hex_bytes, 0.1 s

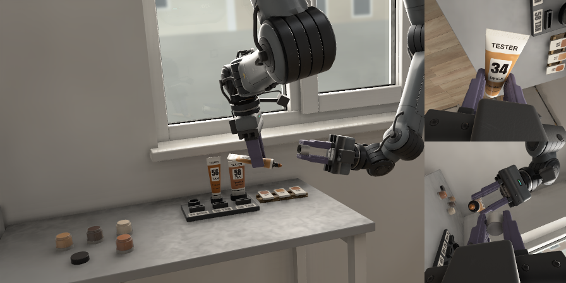R 209 256 1051, -94 -25 -21, 23 -96 13, 24. L 92 265 1034, 17 98 12, 22 -15 96, 31. Base. Camera 1211, -2 20 98, 100 8 0

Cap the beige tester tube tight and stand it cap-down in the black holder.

7FE8078607F78036EEFFF7DC80775C7788726F6FF1800800800
